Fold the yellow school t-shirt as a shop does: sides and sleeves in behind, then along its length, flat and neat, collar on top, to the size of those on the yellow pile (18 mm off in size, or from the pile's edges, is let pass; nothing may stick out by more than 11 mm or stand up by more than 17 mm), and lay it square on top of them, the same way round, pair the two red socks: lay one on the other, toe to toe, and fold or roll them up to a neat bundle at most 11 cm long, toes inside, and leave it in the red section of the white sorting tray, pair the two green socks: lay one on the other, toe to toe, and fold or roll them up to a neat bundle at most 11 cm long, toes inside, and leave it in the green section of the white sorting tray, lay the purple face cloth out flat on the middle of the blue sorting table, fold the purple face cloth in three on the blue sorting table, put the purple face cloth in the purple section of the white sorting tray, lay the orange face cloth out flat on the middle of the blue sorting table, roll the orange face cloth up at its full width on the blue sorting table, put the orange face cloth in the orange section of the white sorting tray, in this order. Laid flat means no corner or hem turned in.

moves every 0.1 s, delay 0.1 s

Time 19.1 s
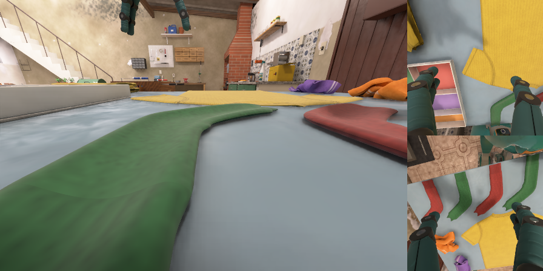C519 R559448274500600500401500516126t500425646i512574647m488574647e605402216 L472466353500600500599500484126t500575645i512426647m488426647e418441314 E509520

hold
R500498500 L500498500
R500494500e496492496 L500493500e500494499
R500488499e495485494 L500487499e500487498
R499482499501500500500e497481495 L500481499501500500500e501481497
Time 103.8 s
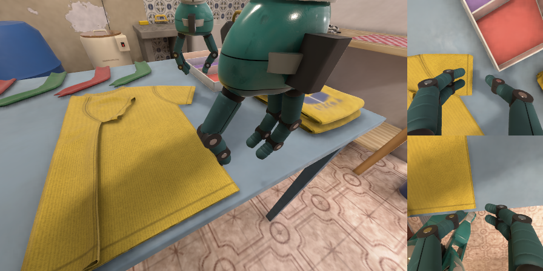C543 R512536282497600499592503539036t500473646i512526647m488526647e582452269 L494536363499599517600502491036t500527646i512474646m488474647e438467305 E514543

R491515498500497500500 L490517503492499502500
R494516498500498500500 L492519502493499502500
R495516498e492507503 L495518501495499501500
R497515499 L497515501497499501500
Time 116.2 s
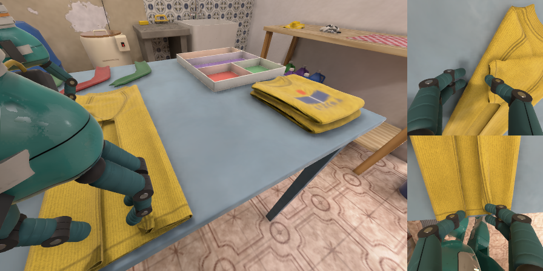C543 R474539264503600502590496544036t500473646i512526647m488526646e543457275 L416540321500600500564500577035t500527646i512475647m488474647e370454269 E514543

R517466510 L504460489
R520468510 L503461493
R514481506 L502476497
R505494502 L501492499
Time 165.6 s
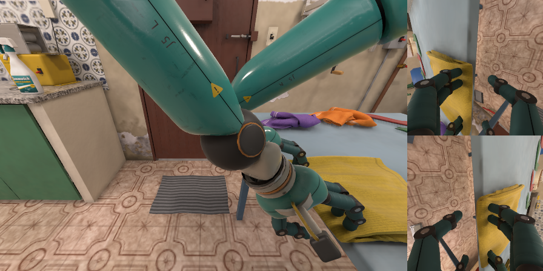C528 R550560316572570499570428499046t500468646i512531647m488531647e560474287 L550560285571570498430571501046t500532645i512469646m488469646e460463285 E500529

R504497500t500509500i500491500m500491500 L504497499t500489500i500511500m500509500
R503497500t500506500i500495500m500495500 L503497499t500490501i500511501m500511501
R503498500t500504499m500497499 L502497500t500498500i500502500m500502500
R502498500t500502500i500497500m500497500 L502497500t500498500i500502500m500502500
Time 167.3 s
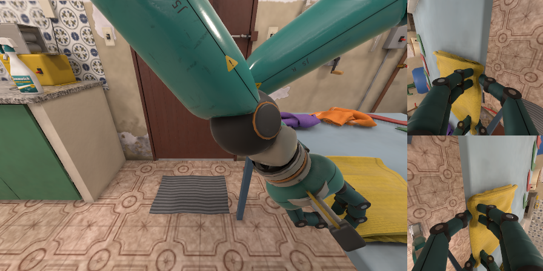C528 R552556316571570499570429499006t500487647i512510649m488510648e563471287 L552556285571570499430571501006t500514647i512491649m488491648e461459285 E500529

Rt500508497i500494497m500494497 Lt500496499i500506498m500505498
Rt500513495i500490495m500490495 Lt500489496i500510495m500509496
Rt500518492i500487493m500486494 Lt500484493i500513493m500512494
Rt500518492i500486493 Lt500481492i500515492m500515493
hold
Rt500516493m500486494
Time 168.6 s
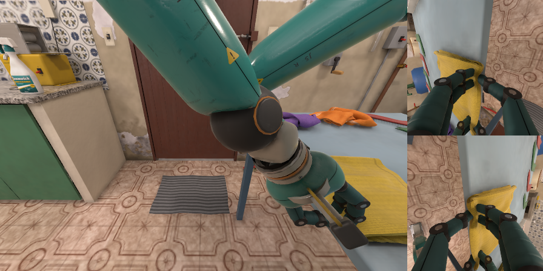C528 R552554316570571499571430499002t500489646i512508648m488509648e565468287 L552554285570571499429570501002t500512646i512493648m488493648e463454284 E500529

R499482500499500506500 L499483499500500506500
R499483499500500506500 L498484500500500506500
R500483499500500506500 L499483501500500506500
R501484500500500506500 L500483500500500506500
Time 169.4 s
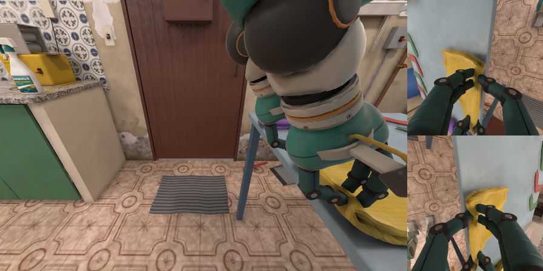C528 R552539317556583500583444499002t500489646i512508648m488509648e578456284 L551540285556583500417556501002t500512646i512493648m488493648e470434275 E500529

R501483501500500507500 L501483502500500507500
R502482500500501507500 L501482502500500507500
R501483499500501507500 L502483500500500506500e502489493
R501483499500500506500 L502483499500501506500e503490493
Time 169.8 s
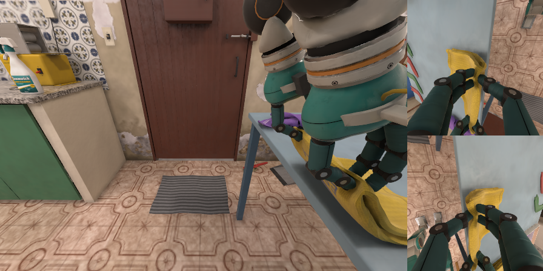C528 R552532317547588499588453499002t500489646i512508648m488509648e584451281 L551532285547588500412547501002t500512646i512493648m488493648e472428271 E500529

R501483500500500506500 L501482500500501507500m500514493e504489491
R502482500500501506500 L501482499500501507500e505489491
R503482501500502506500 L502482500500501506500e504490492
R503484500500502506500 L502484499500502506500
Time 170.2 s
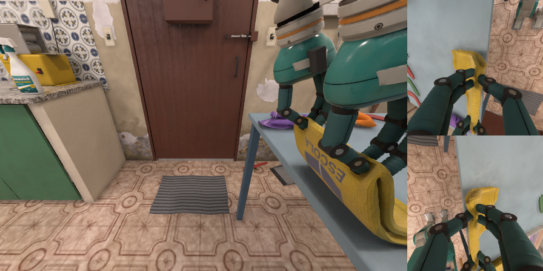C528 R552525317539592499592461498002t500489646i512508648m488509648e590447278 L551525285538592499408538502002t500512646i512493648m488493648e474423268 E500529

R503482502500502506500 L503482500500502506500
R504482501500502506500 L502483499500502506500
R505483500500502506500 L501484498500502506500
R504483500500502506500 L502483499500502505500
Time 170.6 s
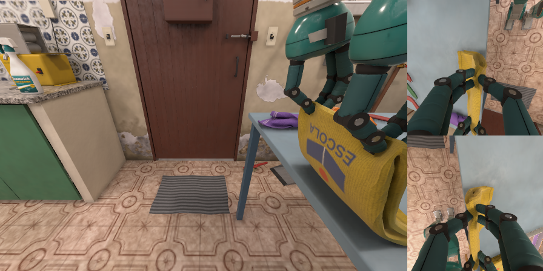C528 R554518317531595498595469496002t500489646i512508648m488509648e594445275 L552518285531595499405531505002t500512646i512493648m488493648e476421265 E500529

R504484500500502506500 L502483499500502505500
R505484499500502505500 L502483500500502506500
R505484500501502505500 L502483500501502506500
R505484501501502506500e509491490 L502483499501502506500
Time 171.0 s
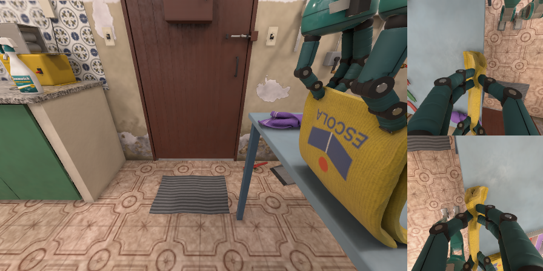C528 R556510317522597498597478492002t500489646i512508648m488509648e600441271 L553510285522598498403522508002t500513646i512493648m488493648e478418261 E500529

R504484500500503506500e508492491 L502484499500503506500
R504483500500504505500 L501484500500504505500
R505485500500505504500 L501485501501504505500
R505483501501505504500 L501483501501504505500
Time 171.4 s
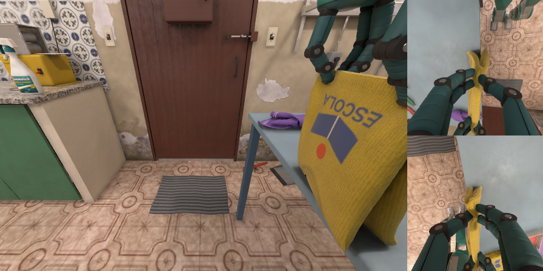C528 R557504317514599498598486488002t500489646i512508648m488509648e604439267 L553504285514599498402514513002t500513646i512493648m488493648e481417259 E500529

R505483500501505505500 L500483500501505505500
R504483500501504505500 L499483500501505504500
R504482500501504505500 L499483501501504505500
R504483499501504505500 L500484501501504505500
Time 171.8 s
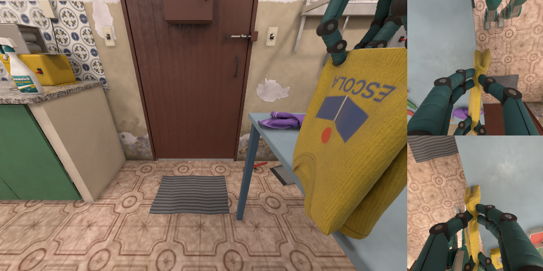C528 R559496317507600499598493481002t500489646i512508648m488509648e607437263 L553496285508600499402508520002t500513646i512493648m488493648e483417256 E500529

R504485500501504504500 L500486500500504504500
R503487500500504503500 L499487500500503503500
R502490500500503502500 L498490501501503503500
R501493500500502502500 L498493501
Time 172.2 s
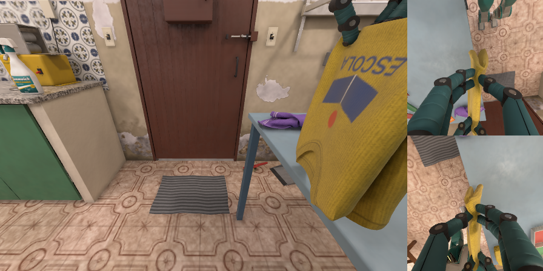C528 R560490316502600499597498475002t500489646i512508648m488509648e609436261 L552490285502600500403502525002t500513646i512493647m488494647e485416255 E500529

L500497500500501501500
R500499500 L500498500
hold
hold
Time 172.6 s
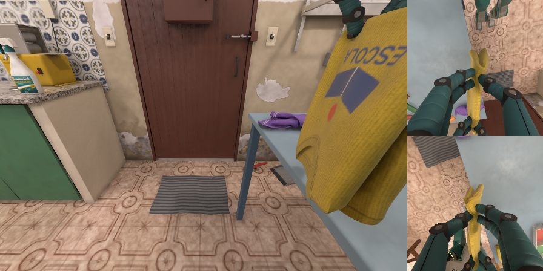C528 R560489316500600499597500474002t500489646i512508647m488508648e609435261 L552489285500600500404500526002t500513646i512493647m488494647e485417255 E500529

hold
hold
hold
hold
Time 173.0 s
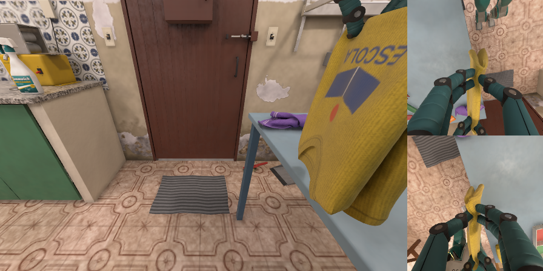C528 R560489316500600499597500474002t500489646i512508647m488508648e609435261 L552489285500600500404500526002t500513646i512493647m488494647e485417255 E500529

L499500501
R499500501500502500500 L496500502500502500500
R499500501500505500500 L493500504500505500500
R497499502501508500500 L489500506500507500500
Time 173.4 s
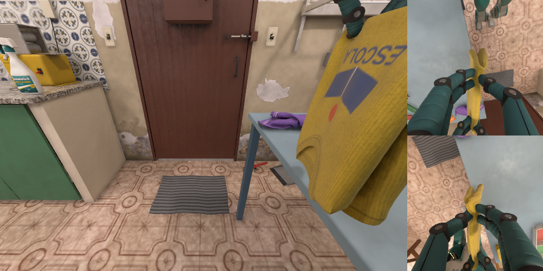C528 R560489317500600499596500472002t500489646i512508647m488508648e609435261 L551489286500600500404500528002t500513646i512493647m488494647e484416255 E500529

R496499502501510500500 L485499508500509500500
R495499502500510500500 L483499509500510500500
R495499502500510500500 L482500509500511500500
R494499503500511500500 L483500509500511501500
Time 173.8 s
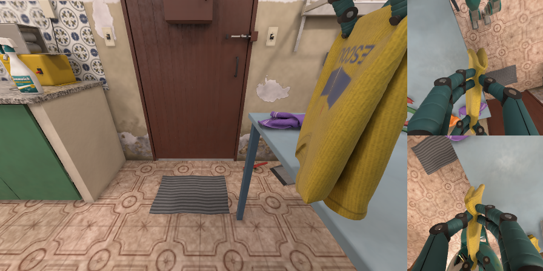C528 R558488317500600500591500459002t500489646i512508648m488508648e608435262 L545489289501600500409501541002t500513646i512493647m488494647e477414259 E500529

R493500502500511500500 L484499508500510501500
R492500501500511500500 L484499508500510500500
R492499501500511500500e494495502 L484499509500511500500
R492499501500510500500 L484499509500511500500
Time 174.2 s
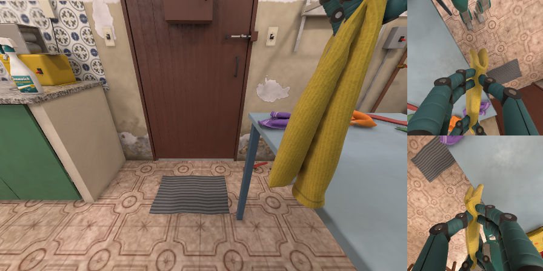C528 R555488318500600500583500445002t500489646i512508648m488508648e605434263 L537488293500600500416500555002t500512646i512494647m488494647e471414262 E500529

R492499501500510500500 L483500510500510500500
R492500500500510500500 L482501509500510500500
R491499500500511500500 L482500508500511500500
R490499501500511500500 L483499507500511500500
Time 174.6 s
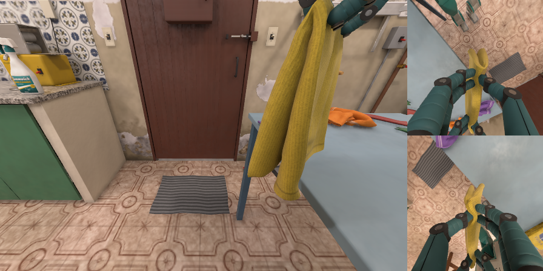C528 R552488318500600500574500433002t500489646i512508648m488509648e603433265 L530488297500600500426500567002t500512646i512494647m488494647e464413265 E500529

R491500501501510501500 L483499506500510501500
R491500501501510501500 L483500507500510501500
R491500500500511500500 L483500508500510500500
R490501499500511500500 L483500507500511500500
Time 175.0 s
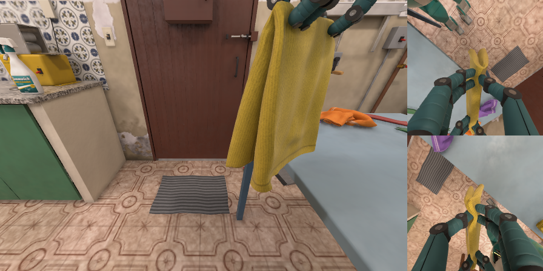C528 R548488319500600501562501422001t500489646i512508647m488509648e600432266 L523488300500600500438500578002t500512646i512494647m488494647e457413267 E500529

R489501499500511500500 L482499505500511500500
R489500499500510500500 L482499505501510500500
R489500498500510500500 L481500506500510500500
R487500498500511500500 L481501507500511501500
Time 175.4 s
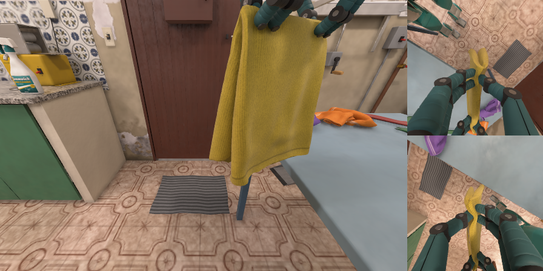C528 R543488318500600501549501413001t500490646i512508647m488509648e598431267 L515488303500600501450500587002t500512646i512494647m488494647e450413268 E500529

R486500497500511500500 L481501507500511501500
R486500497500511500500 L481500507500510500500
R485500496500510500500 L481499507500510500500
R484500495500510500500e490493502 L481499507500511500500
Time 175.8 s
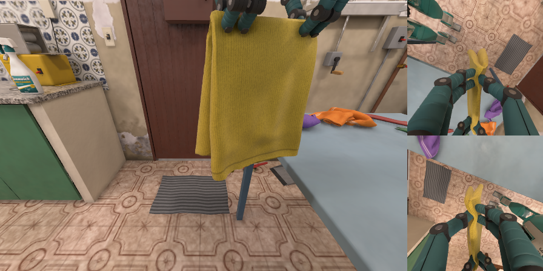C528 R537488317500600501535501406001t500490646i512508647m488509648e594430269 L507488306500600500465500594002t500512646i512494647m488494647e443414270 E500529

R484500495500511500500 L481500507500511500500i500514494
R483500495500511500500 L481501507500510500500
R482499495500510500500 L479500508500510500500
R481500495500510501500 L479500507500510500500
